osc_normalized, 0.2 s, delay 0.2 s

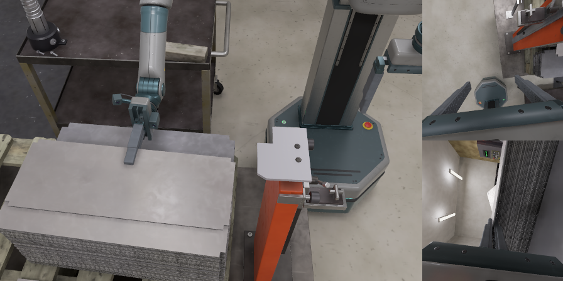R 637 -717 351, 100 -5 0, 0 0 -100, 4. L 593 -115 546, 0 0 -100, 0 -100 0, 128. Camera 1197 -477 1195, -60 -4 -80, -6 100 0

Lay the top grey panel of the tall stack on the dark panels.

[-0.012, -0.002, 0.054, 0.000, 0.000, 0.000, 1.00, 0.000, 0.000, 0.000, 0.000, 0.000, 0.000, -1.00]
